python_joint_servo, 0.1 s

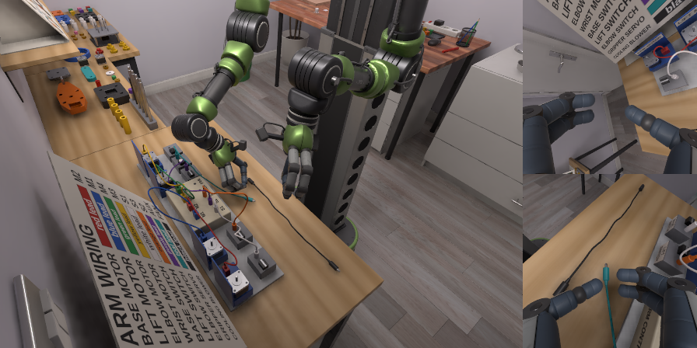R joints -27 16 55 25 -104 -28, 389 86 851, -17 63 -75, 79 55 28, 18, tips 0 -18 129, 12 17 130, -12 17 130. L joints 7 -17 129 -2 -97 45, 445 334 1067, 57 55 -61, -29 -56 -77, 37, tips 0 27 129, 12 -26 131, -12 -27 130. Torso joints 795. Base. Camera 721 608 1502, -43 -57 -70, -81 59 2
right.servo_j([-0.468, 0.275, 0.965, 0.432, -1.808, -0.494])
right.gripper.move(0.018)
right.move_thumb(0.000, -0.018, 0.129)
right.move_index(0.012, 0.017, 0.130)
right.move_middle(-0.012, 0.017, 0.130)
left.servo_j([0.117, -0.299, 2.249, -0.026, -1.690, 0.784])
left.gripper.move(0.037)
left.move_thumb(0.000, 0.027, 0.129)
left.move_index(0.012, -0.026, 0.131)
left.move_middle(-0.012, -0.027, 0.130)
torso.move(0.795)
base.move(0.000, 0.000, 0.000)

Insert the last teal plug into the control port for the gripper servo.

right.servo_j([-0.490, 0.327, 0.827, 0.431, -1.725, -0.519])
right.move_index(0.012, 0.018, 0.131)
right.move_middle(-0.012, 0.018, 0.130)
left.move_index(0.012, -0.026, 0.130)
